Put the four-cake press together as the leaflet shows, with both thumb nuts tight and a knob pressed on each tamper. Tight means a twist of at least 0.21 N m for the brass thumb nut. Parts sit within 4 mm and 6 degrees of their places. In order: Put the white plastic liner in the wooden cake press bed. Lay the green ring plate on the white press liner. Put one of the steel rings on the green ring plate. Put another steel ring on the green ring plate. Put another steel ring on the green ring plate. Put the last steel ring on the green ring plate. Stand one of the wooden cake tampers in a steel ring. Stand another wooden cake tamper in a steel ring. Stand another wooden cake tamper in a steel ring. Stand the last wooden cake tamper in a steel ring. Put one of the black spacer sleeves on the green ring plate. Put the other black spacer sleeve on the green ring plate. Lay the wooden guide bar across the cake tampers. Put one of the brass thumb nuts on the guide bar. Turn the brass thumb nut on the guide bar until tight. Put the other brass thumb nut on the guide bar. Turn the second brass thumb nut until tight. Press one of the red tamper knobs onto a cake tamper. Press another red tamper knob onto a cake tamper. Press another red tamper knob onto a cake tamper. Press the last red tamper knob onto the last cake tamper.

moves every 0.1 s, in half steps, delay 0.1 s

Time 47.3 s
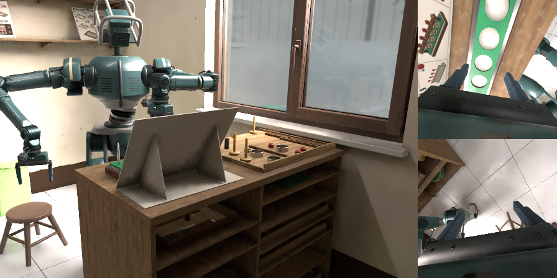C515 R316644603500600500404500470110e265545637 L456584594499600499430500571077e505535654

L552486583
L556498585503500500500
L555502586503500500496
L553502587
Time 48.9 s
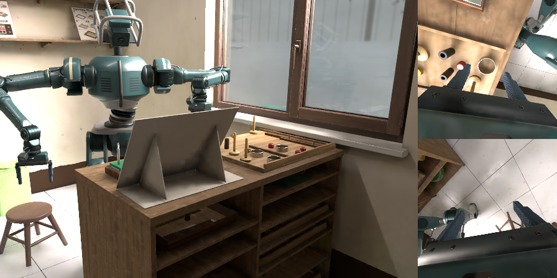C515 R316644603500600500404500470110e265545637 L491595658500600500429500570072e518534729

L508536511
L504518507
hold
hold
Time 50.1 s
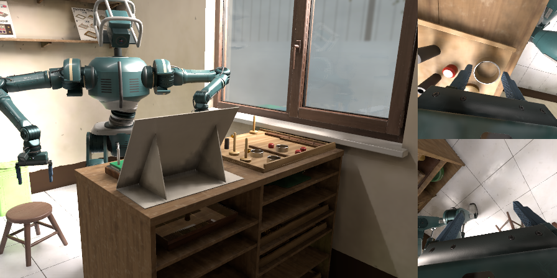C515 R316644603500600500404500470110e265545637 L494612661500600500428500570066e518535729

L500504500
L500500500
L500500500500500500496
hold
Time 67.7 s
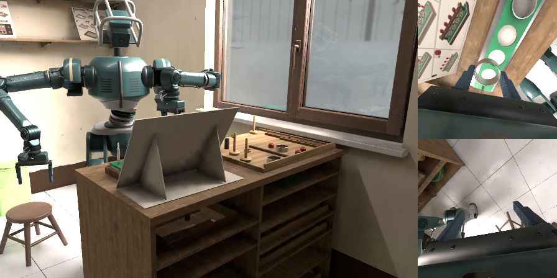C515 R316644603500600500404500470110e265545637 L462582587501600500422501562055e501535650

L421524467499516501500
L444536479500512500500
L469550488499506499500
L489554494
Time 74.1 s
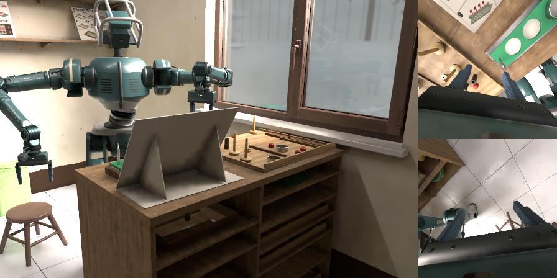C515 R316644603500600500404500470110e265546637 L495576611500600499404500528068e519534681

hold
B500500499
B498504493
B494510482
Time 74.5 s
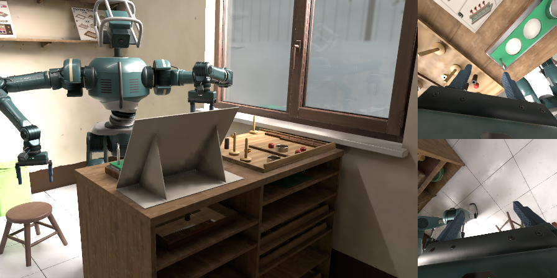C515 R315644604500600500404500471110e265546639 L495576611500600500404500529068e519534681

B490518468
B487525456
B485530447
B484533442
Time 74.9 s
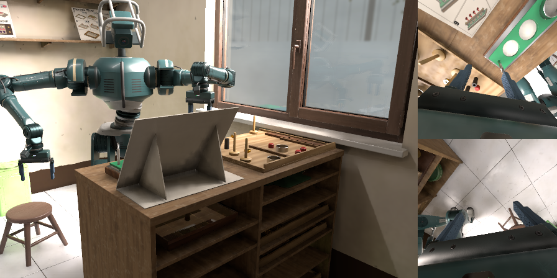C515 R313644618500600500402500481110e267546662 L492576607500600500408500539068e524534672

B483534440
B483533441
B484531444
B487527452
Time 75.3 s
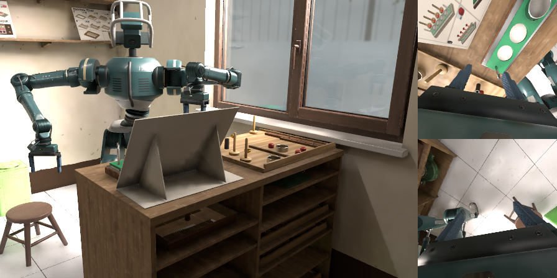C515 R312644640500600500400500496110e272546687 L487576601500600500415500553068e528534662

B489521462
B493514474
B496507487
hold
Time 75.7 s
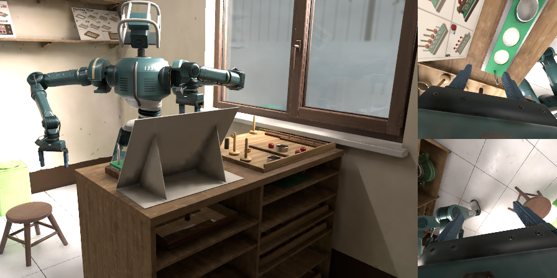C515 R313644658500600500400500509110e280546709 L482576597500600500422500563068e531534652

hold
hold
hold
hold
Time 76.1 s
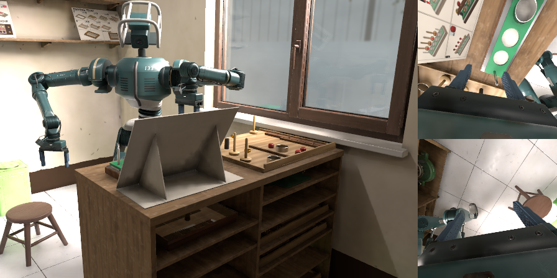C515 R313644658500600500400500509110e279546709 L482576597500600500422500563068e531534652

L513500505500496500500
L527500508500490500500
L542500509500482500500
L553500512500476500500
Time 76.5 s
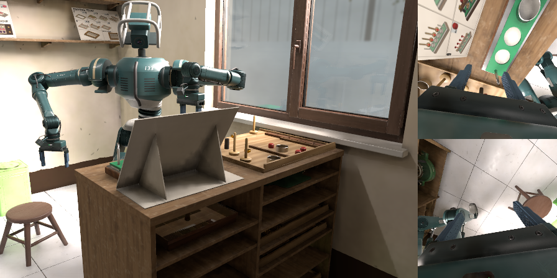C515 R313644658500600500400500509110e279546709 L486576598500600499419500559068e534534656

L570500516500472500500
L583500517500466500500
L589502523500464500500
L589504526501464499500
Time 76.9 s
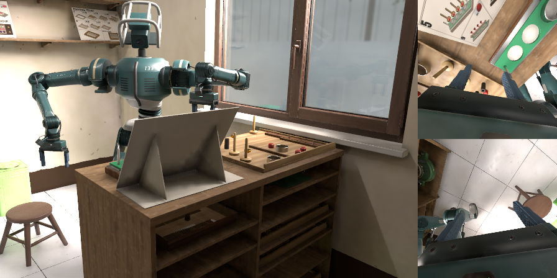C515 R313644658500600500400500509110e279546709 L502576602500600499408500539068e540535667

L589502526501464499500
L589500523500464500500
L586502517500464500500
L582506510500464500500
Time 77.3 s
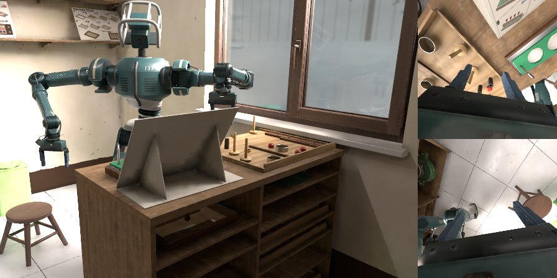C515 R313644658500600500400500509110e279546709 L518576607500600500401500516068e544535676

L581506503501464499500
L582504499501464499500
L579504490500466500500
L578504483499464499500
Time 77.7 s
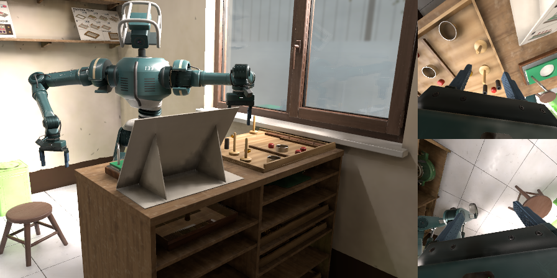C515 R313644658500600500400500509110e279546709 L538577608500600500401500486068e546536681

L577506476499464499500
L575510475500464500500
L576512472501466499500
L574514473500466497500e485494462
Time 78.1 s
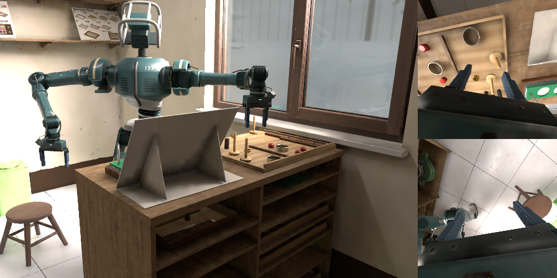C515 R313644658500600500400500509110e279546709 L553579604499600500407499463068e545536678

L564522477499468499500
L554534484499474499500
L537550487499482499500
L524558488499490499500
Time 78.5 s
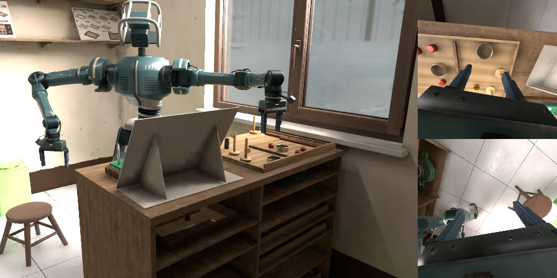C515 R313644658500600500400500509110e280545708 L568585600500600500419500441068e541537669

L513562493
L506560497
L501554499
L499544499500498500500
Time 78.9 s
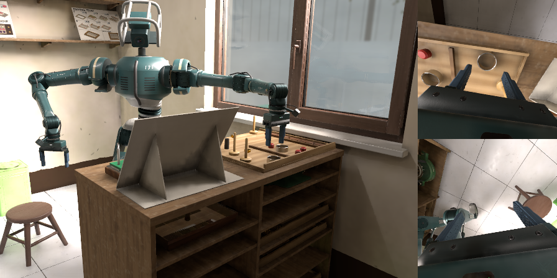C515 R313644658500600500400500509110e280545708 L571597599500600500421500438068e540539667

L499532499
L499520499
L500510500
hold
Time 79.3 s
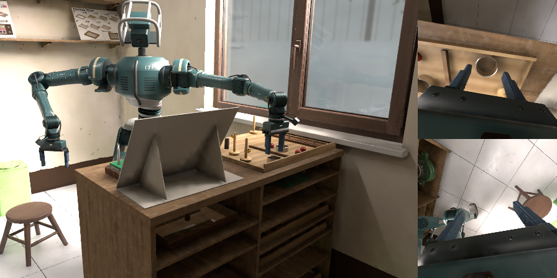C515 R313644658500600500400500509110e280545708 L571604598500600500422500438068e540542666

hold
hold
L501510501
L503522503500500500503
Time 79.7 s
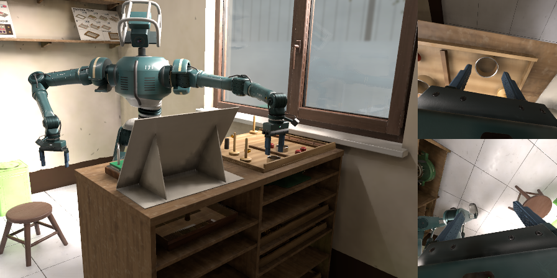C515 R313644658500600500400500509110e280545708 L571605598500600500422500438068e540542666

L503528503
L503530503500502500496
L501524501
L503516500
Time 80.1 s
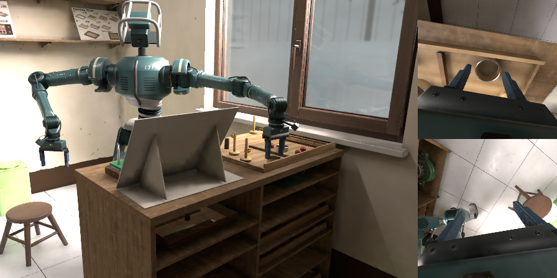C515 R313644658500600500400500509110e280545708 L571611599500600500421500438067e539544666

hold
L500502500
L500500500500500500493
L500500500
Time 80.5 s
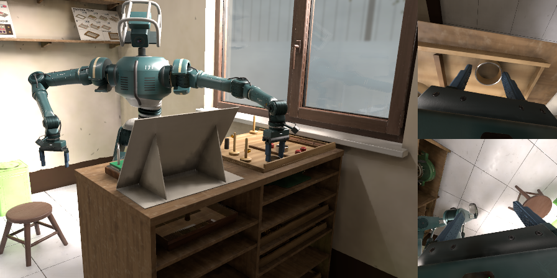C515 R313644658500600500400500509110e280545708 L571612599500600500421500438067e539544665

L500500500500500500493
hold
L500500500500500500493
hold
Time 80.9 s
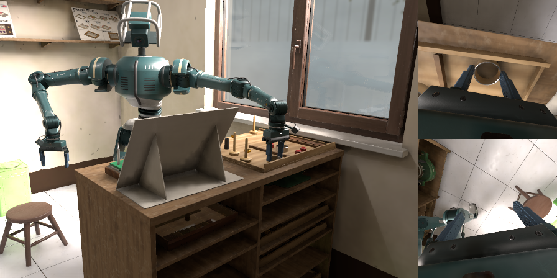C515 R313644658500600500400500509110e280545708 L571612599500600500421500438056e539544665

L500500500499500499493
hold
hold
hold
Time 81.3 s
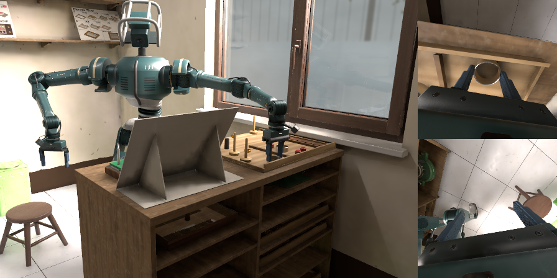C515 R313644658500600500400500509110e280545708 L571612599500600500421500438056e539544666

L500486500
L500470500
L500450503
L497434506503502500500
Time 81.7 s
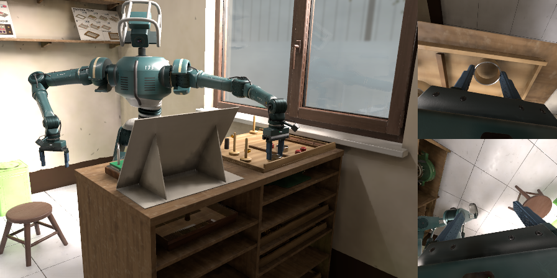C515 R313644658500600500400500509110e280545708 L571609599501600500421500438056e540543667

L496418510503504500500
L493408513500508500500
L488410514500512500500
L480420511501514501500
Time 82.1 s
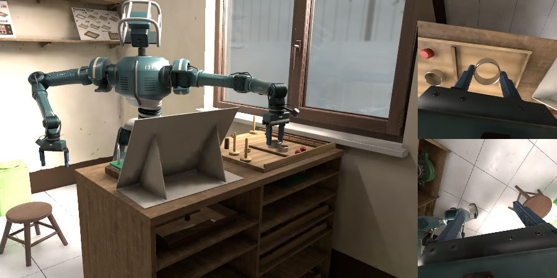C515 R313644658500600500400500509110e280545708 L570590601501600500419501442056e542537671

L463442508501520501500
L450462509500526500500
L436480511500530500500
L428492514501534501500
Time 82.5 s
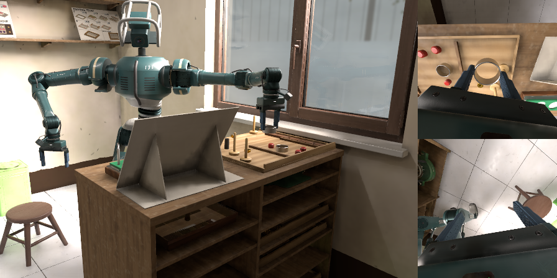C515 R313644658500600500400500509110e280545708 L562578603501600500410501456056e544535676

L426498515501536501500
L426498515500534503500
L426496515500534503500
L425496517501534501500
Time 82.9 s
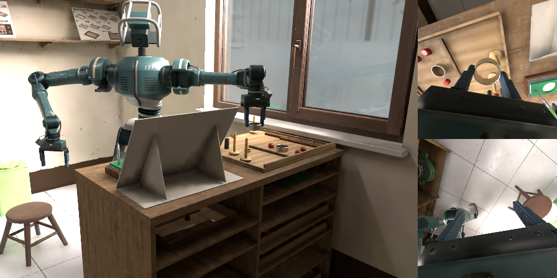C515 R313644658500600500400500509110e280545708 L548578606501600500403501478056e545535680

L426496515500534500500
L426496513500534500500
L425496508501534501500
L422496503501534501500
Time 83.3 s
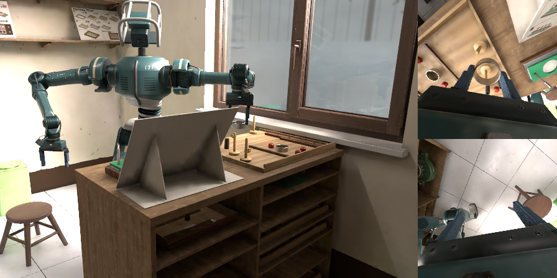C515 R313644658500600500400500509110e280545708 L532577609501600500400501503056e546535681

L418498498500532503500
L414502497499530501500e489498469
L412504493500528500500
L413506487500526500500
